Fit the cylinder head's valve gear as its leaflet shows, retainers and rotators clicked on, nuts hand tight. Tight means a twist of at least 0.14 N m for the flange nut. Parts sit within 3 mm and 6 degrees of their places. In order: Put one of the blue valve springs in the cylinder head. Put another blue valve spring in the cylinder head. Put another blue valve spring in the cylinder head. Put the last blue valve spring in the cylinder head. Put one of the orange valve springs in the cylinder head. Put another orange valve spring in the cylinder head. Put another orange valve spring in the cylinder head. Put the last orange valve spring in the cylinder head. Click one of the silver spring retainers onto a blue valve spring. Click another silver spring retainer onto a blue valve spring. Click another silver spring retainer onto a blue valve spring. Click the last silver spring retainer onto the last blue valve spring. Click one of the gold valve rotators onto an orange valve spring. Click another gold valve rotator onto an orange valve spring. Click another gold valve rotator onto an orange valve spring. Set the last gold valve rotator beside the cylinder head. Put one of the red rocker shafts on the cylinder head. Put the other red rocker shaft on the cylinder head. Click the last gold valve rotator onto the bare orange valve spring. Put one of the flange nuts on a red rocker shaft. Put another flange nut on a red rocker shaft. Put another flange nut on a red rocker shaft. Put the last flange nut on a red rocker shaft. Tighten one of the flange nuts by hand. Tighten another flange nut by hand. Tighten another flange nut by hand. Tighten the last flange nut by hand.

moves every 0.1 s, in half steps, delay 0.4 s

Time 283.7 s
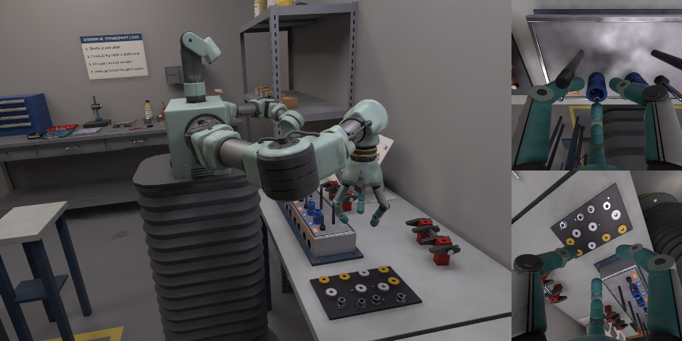C520 R555596428500600499436500577059t500462646i532519646m468519646e506544377 L529620561500600501563501423040t500528647i525486647m476486646e508555628

L474514618500472500500
L478532617500472500500
L483542611500472500500
L488550607500470500500
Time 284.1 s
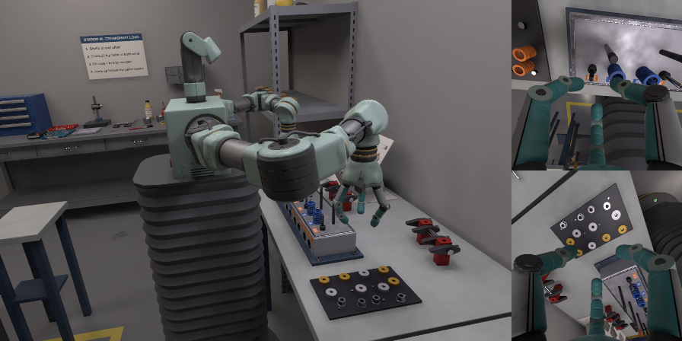C520 R555596428500600499436500577059t500462646i532519646m468519646e506544377 L526611575500600501573500432041t500529647i525486646m476486646e495550639

L490554603500470500500
L489560598503470500500
L489562590503472500500
L491552570502478499500
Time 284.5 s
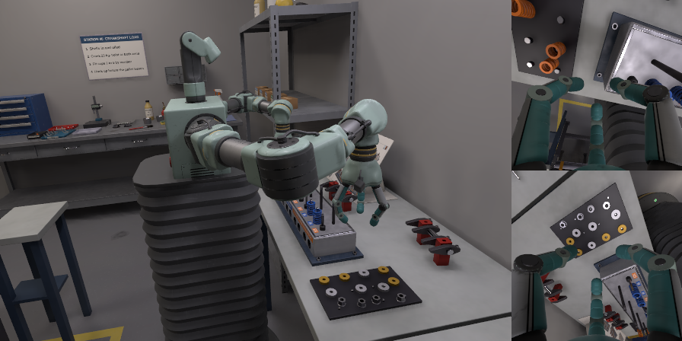C520 R555596428500600499436501577059t500462646i532519646m468519646e506544377 L523618596500600500584500446041t500529647i525486646m476486646e476553649

L496538551500484500500
L496520527
hold
L498500501
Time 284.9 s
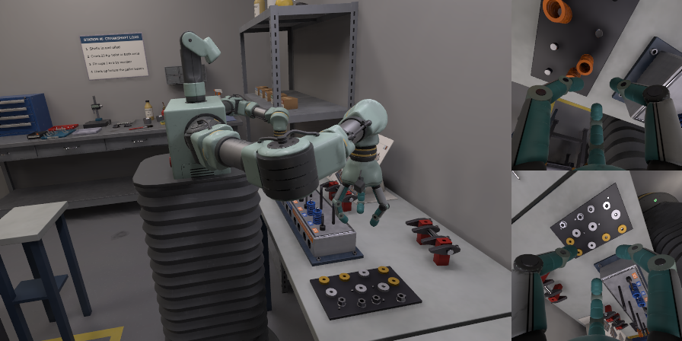C520 R555596428500600499436501577059t500462646i532519646m468519646e506544377 L521629612499600501592501461041t500529647i525486646m476486646e465557652

hold
hold
hold
hold
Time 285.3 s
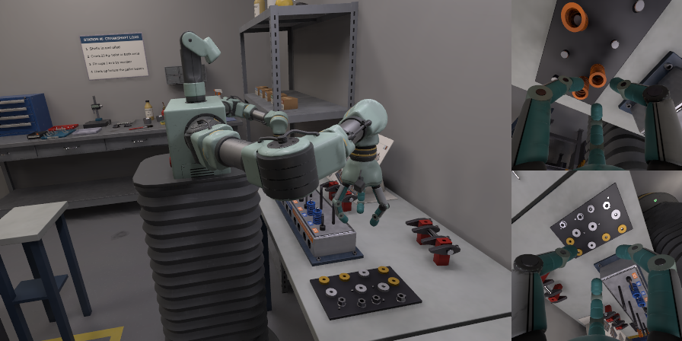C520 R555596428500600499436501577059t500462646i532519646m468519646e506544377 L521632616499600500593501464041t500529647i525486646m476486646e463558653

L499496498
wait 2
L499518498t500497499i497501499m503502499
L499538498t500494498i493504498m507504498
L500556500t500498500i498501500m502501500
L501556502t500498501i499501501m501501501
L500540503t500498501i498501501m502501501
L498520501t500496501
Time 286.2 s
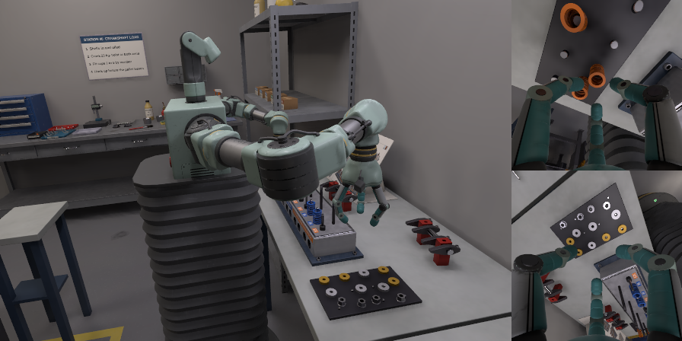C520 R555596428500600499436501577059t500462646i532519646m468519646e506544377 L521633615499600501593501464038t500527646i524486646m477487646e464559653

Lt500495500i496502500m504502500
Lt500496500i496502500m503502500
L499498498t500496498i494503498m506504498
Lt500490495i487507493m513508493
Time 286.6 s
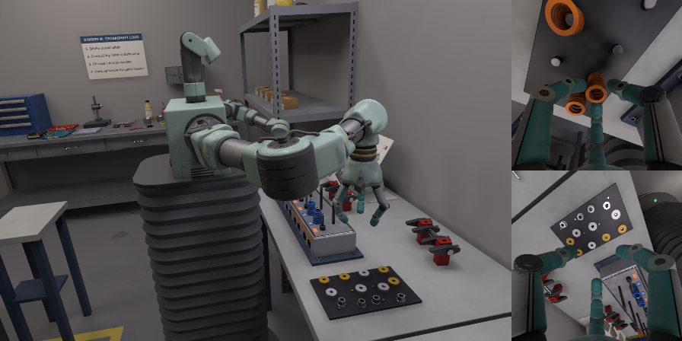C520 R555596428500600499436501577059t500462646i532519646m468519646e506544377 L522643616499600500593501464030t500523647i520488646m480489646e465562652

Lt500487493i483510490m517510490
L497494500t500488494i485509492m516509491
L497476500t500488494i484509491m517509490
L496450498500504497500t500486493i482510490m519511489e498476501
